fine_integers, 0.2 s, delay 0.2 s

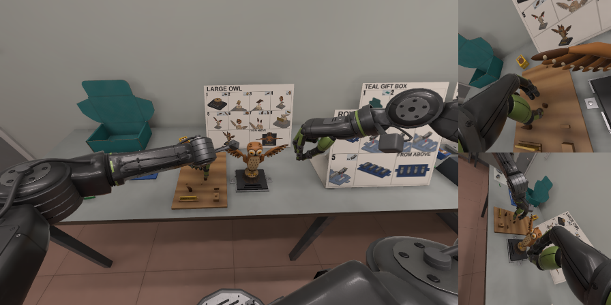R 330 -342 237, 14 11 -98, 80 57 18, 0, tips 15 42 124, 23 50 125, 7 49 125, -10 43 56, -22 41 51. L 525 -100 68, 1 -1 -100, -100 -2 -1, 27, tips 15 -26 125, 24 -67 125, 6 -67 125, -10 -40 66, -22 -39 60. Base. Camera 99 -34 552, 68 -27 -68, -37 -93 0
33024,-34173,23704,13983,27169,2438,0,1516,4197,12377,2315,4974,12540,660,4927,12474,-998,4311,5588,-2181,4148,5085,52509,-10003,6822,22444,-21954,169,2673,1482,-2564,12465,2369,-6735,12547,637,-6739,12530,-996,-4018,6607,-2169,-3922,5996,0,0,0

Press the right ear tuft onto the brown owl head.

33014,-34054,23680,13975,27173,2437,0,1637,5141,12051,2182,4479,12353,564,4561,12234,-1010,4337,5574,-2129,4110,5144,52493,-10045,6008,22325,-22028,21,2655,1509,-2637,12489,2365,-6690,12545,632,-6686,12526,-1031,-4026,6627,-2096,-3921,5979,14,3,2
